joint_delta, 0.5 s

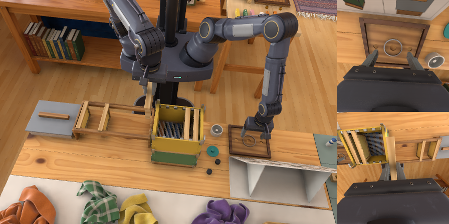R joints -25 33 7 79 -21 81 37, 456 -38 381, 0 -1 -100, 1 -100 1, 18. L joints 28 43 -11 98 -19 29 -19, 396 439 58, 0 0 -100, 0 -100 0, 82. Torso joints 567. Camera 1058 42 1122, -57 -1 -82, -9 99 6

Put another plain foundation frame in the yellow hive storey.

R418658506324500536565491
